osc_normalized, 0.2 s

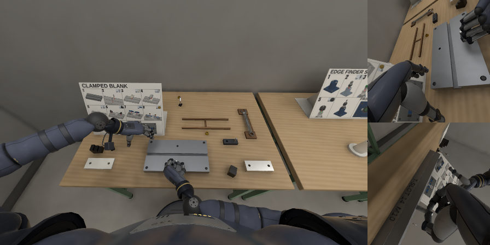R 357 31 63, 92 -20 -33, 21 98 0, 0, tips 18 35 106, 19 55 108, 6 44 67, -10 42 60, -22 41 54. L 444 207 103, 0 0 -100, -40 92 0, 96, tips 15 12 123, 21 -106 124, 4 -106 125, -13 -107 122, -28 -104 102. Base. Camera 124 -1 683, 59 -1 -80, -1 -100 0

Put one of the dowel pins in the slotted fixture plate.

[0.001, 0.001, -0.008, 0.000, 0.000, 0.000, 1.00, 0.000, 0.000, 0.000, 0.000, 0.000, 0.000, 0.000, 0.000, 0.000, 0.000, 0.000, 0.000, 0.000, 0.000, 0.000, 0.000, 0.000, 0.000, 0.000, 0.000, 0.000, -1.00, 0.000, 0.000, 0.000, 0.000, 0.000, 0.000, 0.000, 0.000, 0.000, 0.000, 0.000, 0.000, 0.000, 0.000, 0.000, 0.000, 0.000, 0.000]
